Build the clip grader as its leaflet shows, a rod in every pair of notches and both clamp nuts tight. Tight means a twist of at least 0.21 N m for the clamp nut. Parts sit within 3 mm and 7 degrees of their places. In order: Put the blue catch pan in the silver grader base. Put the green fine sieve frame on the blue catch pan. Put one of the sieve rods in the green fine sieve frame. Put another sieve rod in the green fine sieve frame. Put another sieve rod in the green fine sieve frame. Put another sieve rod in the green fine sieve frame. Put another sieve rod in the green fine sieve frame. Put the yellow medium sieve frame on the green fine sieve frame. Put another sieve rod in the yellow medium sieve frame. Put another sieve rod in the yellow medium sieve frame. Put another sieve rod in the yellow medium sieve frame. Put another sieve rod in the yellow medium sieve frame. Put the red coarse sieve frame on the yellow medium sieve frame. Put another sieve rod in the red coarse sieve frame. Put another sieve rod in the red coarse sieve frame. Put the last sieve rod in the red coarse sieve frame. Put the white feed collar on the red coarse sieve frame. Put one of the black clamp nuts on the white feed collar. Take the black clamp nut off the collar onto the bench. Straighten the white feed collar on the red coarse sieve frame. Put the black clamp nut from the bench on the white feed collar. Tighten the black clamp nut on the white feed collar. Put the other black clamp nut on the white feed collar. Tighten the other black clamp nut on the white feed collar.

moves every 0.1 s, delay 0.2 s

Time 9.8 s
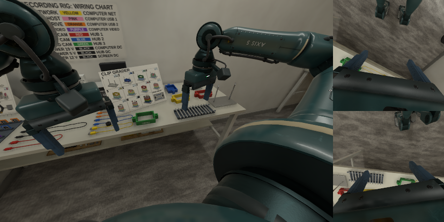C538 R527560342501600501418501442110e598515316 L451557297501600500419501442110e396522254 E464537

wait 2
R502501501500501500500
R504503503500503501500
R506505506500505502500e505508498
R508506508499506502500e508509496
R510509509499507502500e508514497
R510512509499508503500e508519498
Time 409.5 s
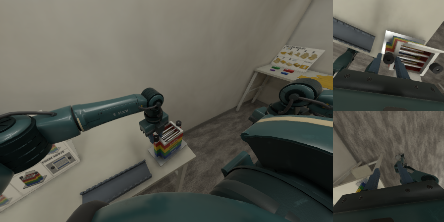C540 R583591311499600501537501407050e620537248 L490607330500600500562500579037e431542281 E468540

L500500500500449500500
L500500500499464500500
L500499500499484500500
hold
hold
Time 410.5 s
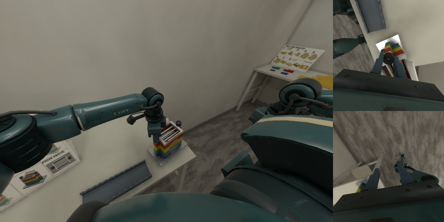C540 R583591311499600501537501407050e620537248 L489607332500600499494501600027e431542281 E468540

L500500499500516500496
L500500499500537500500
L500500499500549500500
L500500499500552500500
L500500499500552500500
L500500499500553500500
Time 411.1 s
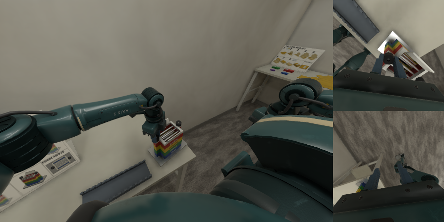C540 R583591311499600501537501407050e620537248 L490607331499600499555501583027e431542281 E468540

L500500499500553500500
L500500499500553500500
L500500499500553500500
L500500499500553500500
L500500499500552500500
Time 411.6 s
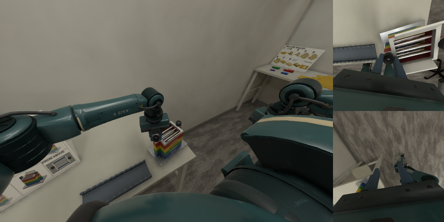C540 R583591311499600501537501407050e620537248 L490607329499600500600501500027e431542281 E468540

L500500499500552500500
L501500499500553500500
L501500499500552500500
L501500499500552500500
L500500499500553500500
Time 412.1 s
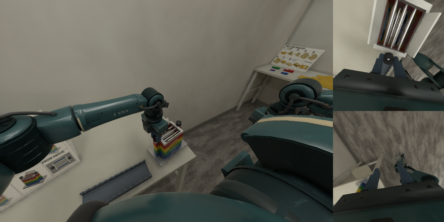C540 R583591311499600501537501407050e621537248 L488607327500600501556501417027e431543281 E468540

L500500499500552500500
L501500499500552500500
L501500499500553500500
L501500498500554500500
L501500498500553500500
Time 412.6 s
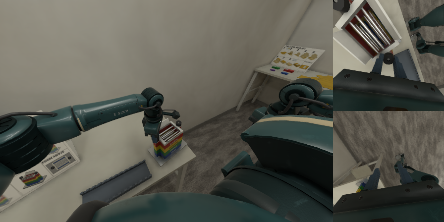C540 R583591311499600501537501407050e621537248 L486607328500600501463501407027e431543281 E468540

L501500498500552500500
L501500499500552500500
L500500499500552500500
L500500499500553500500
L500500498500553500500
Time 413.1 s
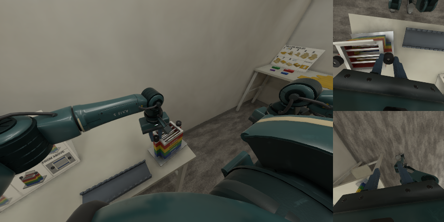C540 R583591311499600501537501407050e620537248 L486607330501600500401501490027e431543281 E468540

L500500498500552500500
L500500498500552501500
L500500498500537501500
L500500499499516501500
hold
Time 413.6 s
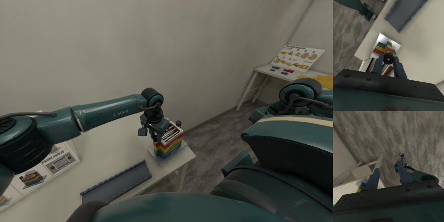C540 R583591311499600501537501407050e620537247 L487607332501600500423501564027e431543281 E468540

L500500499500500500500
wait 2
L500500499500500500514
L500500499500500500510
L500500499
hold
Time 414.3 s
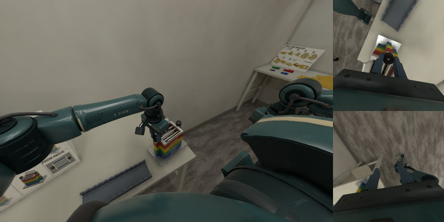C540 R583591311499600501537501407050e620537248 L487607331500600499425501566033e431543281 E468540

L500500500500499500500
L500500500500484500500
L500500500500463500500
L500500500500451500500
L500500500500448500500
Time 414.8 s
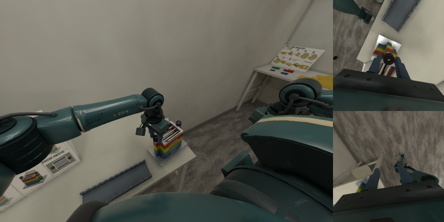C540 R583591311499600501537501407050e620537248 L487607331501600500415501553037e431543281 E468540

L500500500500448500500
L500500501500448500500
L500500501500448500500
L500500500500448500500
L500500499500449500500
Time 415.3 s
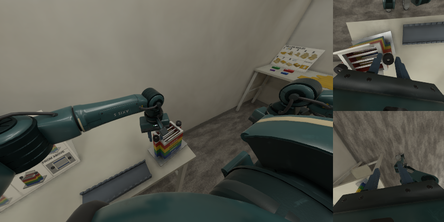C540 R583591311499600501537501407050e620537248 L486607330500600500409501459037e431543281 E468540

L500500499500449500500
L500500500501447500500
L499500500501448500500
L499500500500449500500
L500500500500449500500
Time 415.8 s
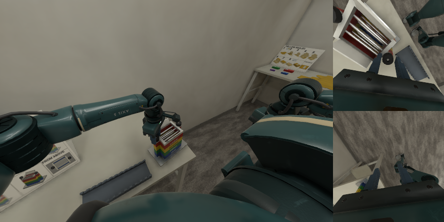C540 R583591311499600501537501407050e620537248 L487607328500600501484501401037e431542281 E468540

L501500500500448500500e499503499
L501500500500448499500
L500500500500447500500
L500500500500447500500
L500500500500449500500
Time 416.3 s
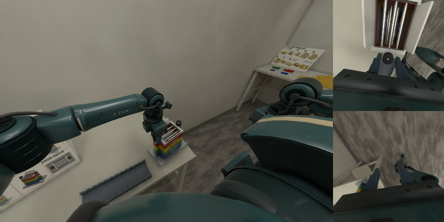C540 R583591311499600501537501407050e620537248 L489607327500600501573501431037e431542281 E468540

L500500500500449500500
L500500500500448500500
L500500500500447500500
L500500500500448500500
L500500500500448500500
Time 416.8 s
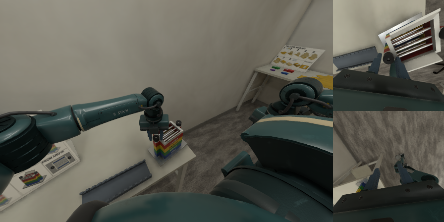C540 R583591311499600501537501407050e620537248 L490607329499600500598501522037e431542281 E468540

L500500500500464500500
L500500500500485500500
L500500500500497500500
hold
L500500500500500500487
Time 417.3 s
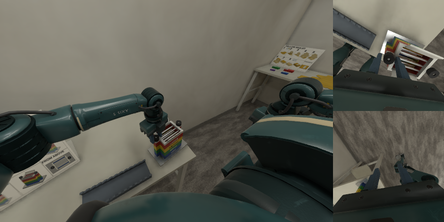C540 R583591311499600501537501407050e620537248 L490607330500600500566501575037e431542281 E468540

hold
hold
hold
L499500499500501500500
L499500499500516501496
L499500499500537501500
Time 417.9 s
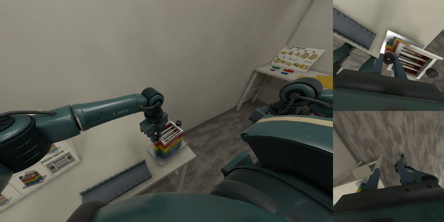C540 R583591311499600501537501407050e620537248 L490607330500600500566500575027e431542281 E468540

L499500499500549500500
L500500499500552500500
L500500500500553501500
L500500500500553501500
L500500500500553500500
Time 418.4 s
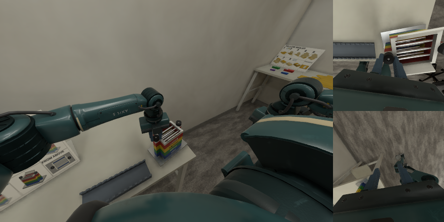C540 R583591311499600501537501407050e621537248 L490607328499600500600501500027e431542281 E468540

L500500499500552500500
L500500499500553500500
L501500499500552500500
L501500499500552500500
L501500499500553500500
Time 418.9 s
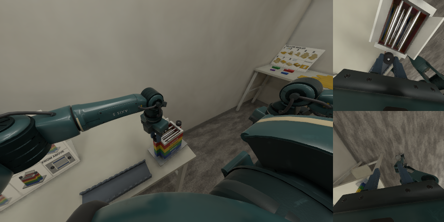C540 R583591311499600501537501407050e621537247 L488607327500600501563501422027e431542281 E468540

L501500499500553500500
L501500499500552500500
L501500499500537500500
L501500498500516500500
L501500498500504500500
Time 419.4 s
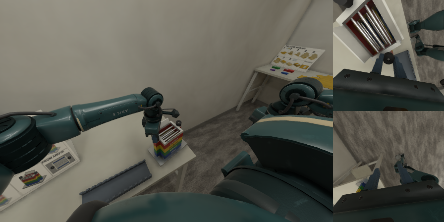C540 R583591311499600501537501407050e620537248 L486607328501600501473501404027e431543281 E468540

hold
L501500498500501500500
L501500498500507500500
L501500498500515500500
L501500498500520500500
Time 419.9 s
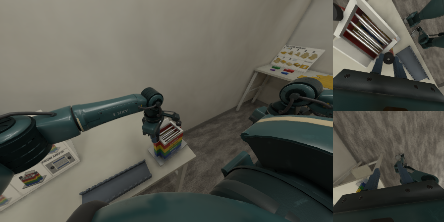C540 R583591311499600501537501407050e620537247 L486607328500600501465501406027e431543281 E468540

L501500498500521500500
L501500498499522500500
L502500498499522500500
L502500498500522500500
L501500498500522500500
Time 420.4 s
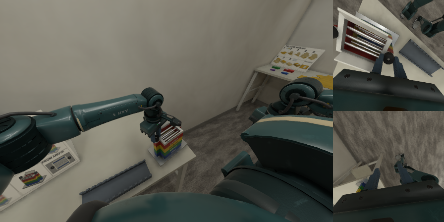C540 R583591311499600501537501407050e620537248 L486607329501600501431501427027e431543281 E468540

L501500498499522500500
L500500498499522500500
L500500499500522500500
L500500500500522500500
L500500500500522500500
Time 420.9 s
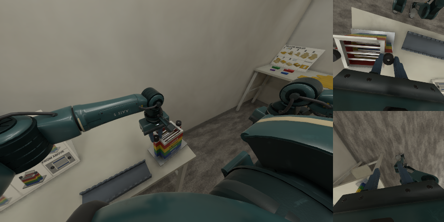C540 R583591311499600501537501407050e620537248 L486607329501600500410501456029e431543281 E468540

L500500500500521500500
L500500500500515500500
hold
hold
L500500500500500500522
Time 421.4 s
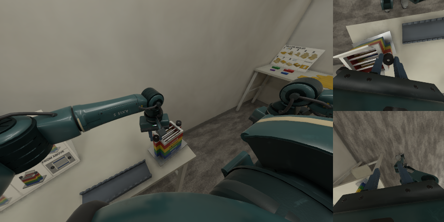C540 R583591311499600501537501407050e620537248 L486607330501600500401501487029e431543281 E468540

hold
hold
hold
hold
L500493501
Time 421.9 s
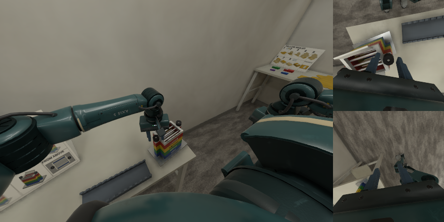C540 R583591311499600501537501407050e620537248 L486607330501600500401501487050e431543281 E468540

L500484501
L496473496
L490465490
L482469480
L475480469
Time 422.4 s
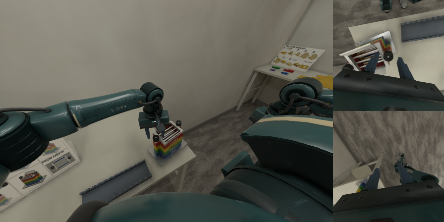C540 R583591311499600501537501407050e620537248 L484596328501600500401501487050e428537280 E468540

L470489464
L468495463
L469497465
L471498468
L478499474
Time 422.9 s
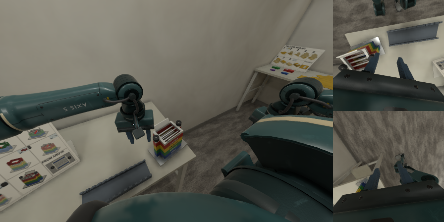C540 R583591311499600501537501407050e620537248 L470590312501600501401501487050e406533270 E468540

L485500481
L492500490
hold
hold
hold
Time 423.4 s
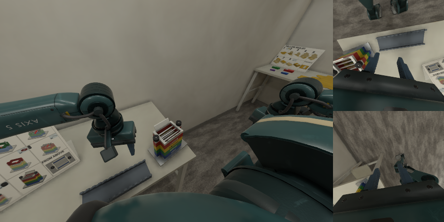C540 R583591311499600501537501407050e620537248 L461589302501600500401501487050e398533264 E468540

hold
hold
hold
hold
hold
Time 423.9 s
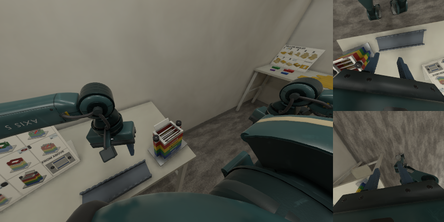C540 R583591311499600501537501407050e620537248 L461589302501600500401501487050e398532264 E468540

hold
hold
hold
hold
hold
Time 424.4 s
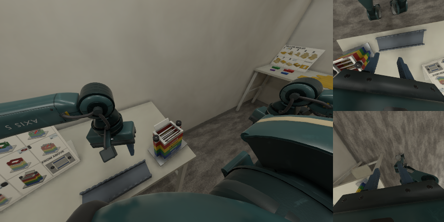C540 R583591311499600501537501407050e620537248 L461589302501600500401501487050e398533264 E468540

done
